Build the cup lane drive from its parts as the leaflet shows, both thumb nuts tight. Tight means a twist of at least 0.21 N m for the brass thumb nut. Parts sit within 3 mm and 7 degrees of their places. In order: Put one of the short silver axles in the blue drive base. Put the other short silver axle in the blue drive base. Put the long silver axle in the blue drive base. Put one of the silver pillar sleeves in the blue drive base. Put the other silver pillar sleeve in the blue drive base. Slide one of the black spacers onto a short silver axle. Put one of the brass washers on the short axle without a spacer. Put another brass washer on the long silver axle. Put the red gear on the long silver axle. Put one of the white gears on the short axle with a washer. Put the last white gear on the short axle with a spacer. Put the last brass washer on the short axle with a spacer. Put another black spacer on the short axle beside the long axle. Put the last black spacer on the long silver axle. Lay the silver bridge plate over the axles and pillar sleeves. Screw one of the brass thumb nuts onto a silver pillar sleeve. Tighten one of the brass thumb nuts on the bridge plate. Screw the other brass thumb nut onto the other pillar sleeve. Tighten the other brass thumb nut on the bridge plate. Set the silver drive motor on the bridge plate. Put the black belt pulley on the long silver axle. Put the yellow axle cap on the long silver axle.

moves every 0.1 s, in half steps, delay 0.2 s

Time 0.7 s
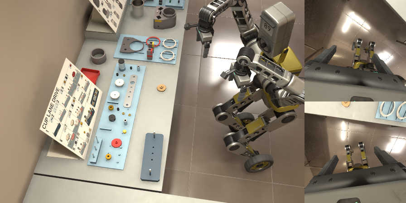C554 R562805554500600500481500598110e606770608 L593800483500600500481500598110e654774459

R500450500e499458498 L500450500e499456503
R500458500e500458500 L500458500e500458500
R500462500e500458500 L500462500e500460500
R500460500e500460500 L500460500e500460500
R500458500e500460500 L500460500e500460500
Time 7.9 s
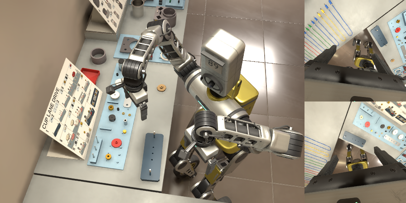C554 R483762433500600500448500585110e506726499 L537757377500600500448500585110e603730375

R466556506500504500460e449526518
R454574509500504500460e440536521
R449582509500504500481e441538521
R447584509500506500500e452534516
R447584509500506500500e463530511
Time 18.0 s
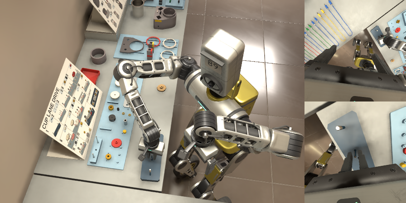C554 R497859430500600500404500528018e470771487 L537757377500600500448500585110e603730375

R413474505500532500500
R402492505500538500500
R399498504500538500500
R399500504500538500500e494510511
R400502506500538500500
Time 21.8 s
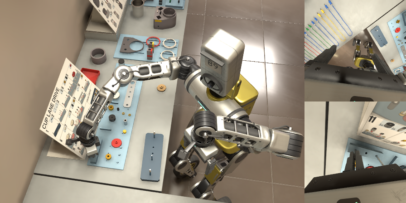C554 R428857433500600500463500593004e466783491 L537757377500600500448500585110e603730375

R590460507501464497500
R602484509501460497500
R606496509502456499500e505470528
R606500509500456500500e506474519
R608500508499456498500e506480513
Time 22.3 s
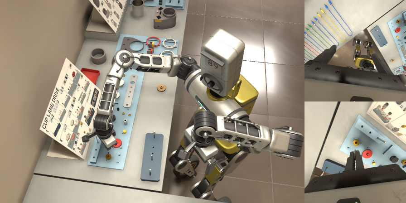C554 R450845435500600500437500577004e467771501 L537757377500600500448500585110e603730375

R608502508501456497500e506484504
R605502507502456499500e507486495
R605500507500456500500e506488489
R603502508499458498500e507488482
R590512507501464497500
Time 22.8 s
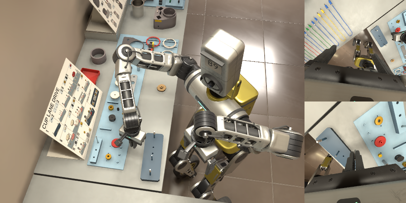C554 R480845437499600500410499544004e469765504 L537757377500600500448500585110e603730375

R571524504501470497500
R542544502500482500500
R515558500500494500500
R503554501
R500538500
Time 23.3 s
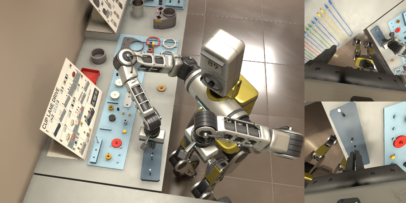C554 R499852438500600500402500519004e469765497 L537757377500600500448500585110e603730375

R498518501
R500504500
hold
R500500500
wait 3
R501502502
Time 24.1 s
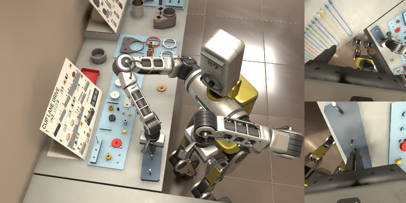C554 R498859438500600500402500519004e468770494 L537757377500600500448500585110e603730375

R499506503
R498508501e501498497
R500510500
R500510500
R500508500
R500508500
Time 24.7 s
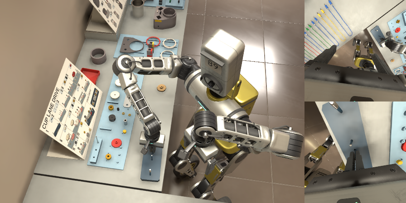C554 R498861438500600500402500519004e468770493 L537757377500600500448500585110e603730375

R500512500
R500510500
R500508500
hold
hold
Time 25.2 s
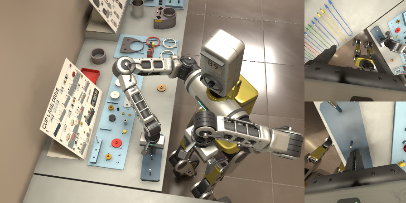C554 R498863438500600500402500519004e468772493 L537757377500600500448500585110e603730375

hold
R500500500500500500510
hold
hold
hold
hold
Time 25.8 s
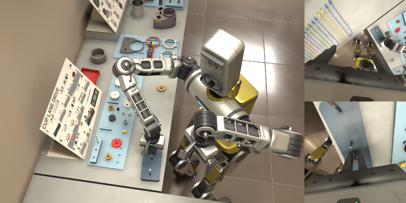C554 R498864438500600500402500519014e468772492 L537757377500600500448500585110e603730375

hold
R500498500500500500504
R500482500
R498458501
R493432503500504500500
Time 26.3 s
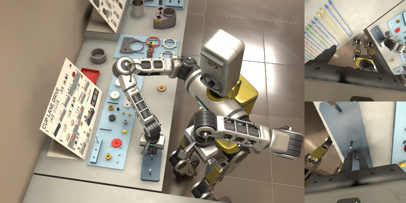C554 R499863438500600500402500519018e468772492 L537757377500600500448500585110e603730375

R481416506500508500500
R454424509500518500500e505464552
R426446514500528500500e503478558
R408470520500536500500e498496555
R400488521500540500500e495508545
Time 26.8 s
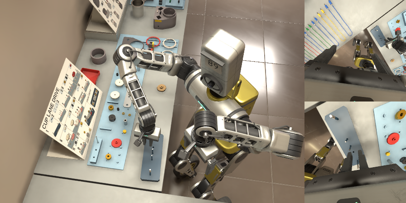C554 R491844440500600500404500529018e469763502 L537757377500600500448500585110e603730375

R398498522500540500500e496510536
R398502522500540500500
R398500522500540500500
R400500521501540502500
R400502521501540502500
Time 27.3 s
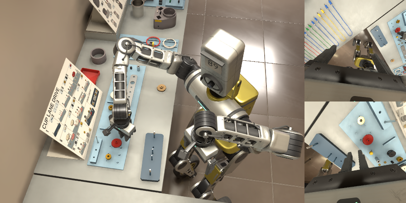C554 R463842446501600499422501562018e468765514 L537757377500600500448500585110e603730375

R400502521500538500500
R408506520500536500500
R420512517501532502500
R446516510501520502500e496510485
R472518505501510502500
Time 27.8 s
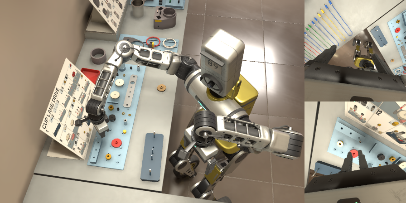C554 R435843452501600500452501588018e466771515 L537757377500600500448500585110e603730375

R489514500
hold
hold
hold
R502510499
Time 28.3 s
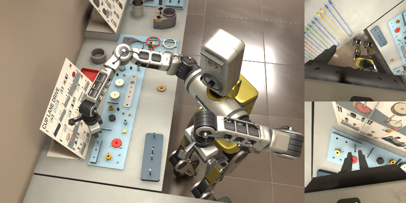C554 R431846453500600500456500590018e466772513 L537757377500600500448500585110e603730375

R502522499500502500500e496518502
R502536499e493532503
R500544500e493530499
R500544500
R500538500
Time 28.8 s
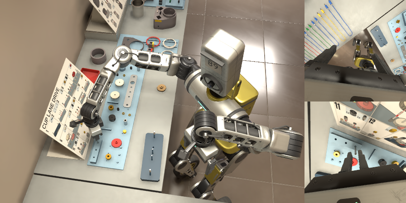C554 R431852453500600500457500590018e465776513 L537757377500600500448500585110e603730375

R500528500
R500520500
hold
hold
hold
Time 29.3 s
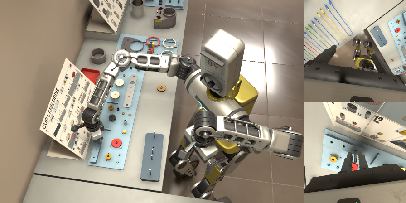C554 R431860453500600500457500590018e464781512 L537757377500600500448500585110e603730375

R502500499500500500481
hold
R500500500
hold
hold
hold
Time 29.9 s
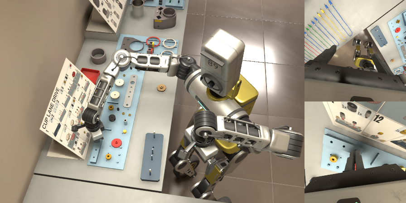C554 R431860453500600500457500590005e464781512 L537757377500600500448500585110e603730375

R500482500
R500460500
R508432499500496500500
R519416498500492500500
R542422497500484500500e513454520
R567438495500474500500
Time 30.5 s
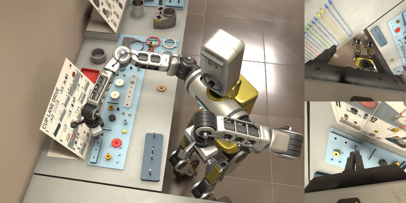C554 R432849452499600500455500589005e465777514 L537757377500600500448500585110e603730375

R586462492502466499500
R595484492501464497500
R599496492499462498500
R601500492499462498500
R601500492500462500500e506482493
